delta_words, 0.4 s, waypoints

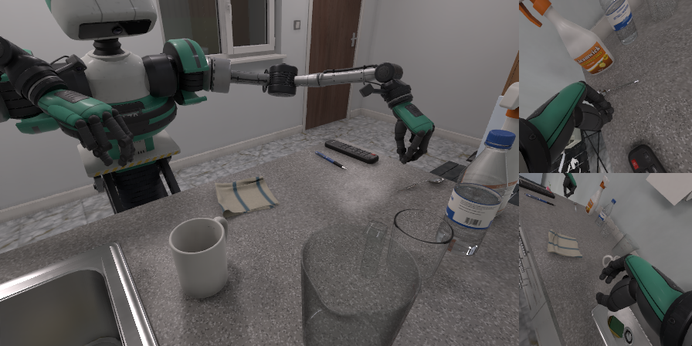R -268 221 466, 20 98 -6, 94 -20 -28, 26, tips 15 26 124, 24 67 126, 6 67 125, -10 41 66, -21 39 59. L 373 330 661, 0 100 -1, -52 1 85, 0, tips 15 -41 124, 24 -50 125, 6 -50 125, -10 -41 60, -22 -40 54. Camera 1282, -1 49 87, 100 2 0

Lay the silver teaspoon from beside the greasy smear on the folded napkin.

R left 1 tipaway 0 close 1t500500500r500500499l500500500 L left 1 tipaway 0t500496499i499502499m500502499l501500499
